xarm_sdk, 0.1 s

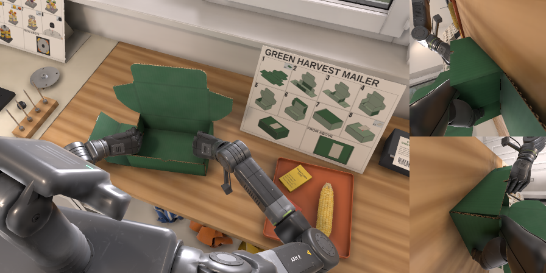R 509 -97 790, 69 -4 -73, -4 99 -9, 11, tips 13 37 123, 21 63 125, 4 63 124, -12 62 121, -27 62 110. L 493 148 816, 90 1 -43, -1 100 0, 0, tips 15 -42 124, 17 -53 125, 6 -45 62, -10 -43 56, -22 -42 51. Base. Camera -73 -234 1728, 55 14 -83, 21 -98 -3
right.set_servo_cartesian([508.7, -96.9, 790.5, -172.7, 43.0, -172.4])
right.set_gripper_position(99)
right.move_thumb(13.0, 36.8, 123.0)
right.move_index(21.2, 63.1, 124.6)
right.move_middle(4.2, 62.7, 124.0)
right.move_ring(-12.3, 61.9, 120.7)
right.move_little(-27.3, 62.3, 109.5)
left.set_servo_cartesian([493.3, 147.7, 816.4, -179.4, 64.6, -178.9])
left.set_gripper_position(0)
left.move_thumb(15.5, -42.4, 124.1)
left.move_index(16.7, -53.3, 125.3)
left.move_middle(6.5, -45.1, 62.3)
left.move_ring(-9.8, -42.9, 55.8)
left.move_little(-21.6, -41.9, 50.6)
base.move(0.0, 0.0, 0.0)

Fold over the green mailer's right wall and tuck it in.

right.set_servo_cartesian([510.9, -101.6, 775.9, -171.6, 44.7, -171.3])
right.set_gripper_position(298)
right.move_thumb(14.5, 19.8, 123.5)
right.move_index(21.2, 74.6, 125.1)
right.move_middle(4.2, 74.6, 124.5)
right.move_ring(-12.2, 72.5, 121.7)
right.move_little(-26.8, 72.8, 109.5)
left.set_servo_cartesian([493.5, 149.0, 810.3, -180.4, 66.3, -180.3])
left.move_thumb(19.9, -80.4, 102.0)
left.move_index(25.6, -12.4, 96.3)
left.move_ring(-9.9, -43.1, 55.6)
left.move_little(-21.2, -41.9, 50.5)
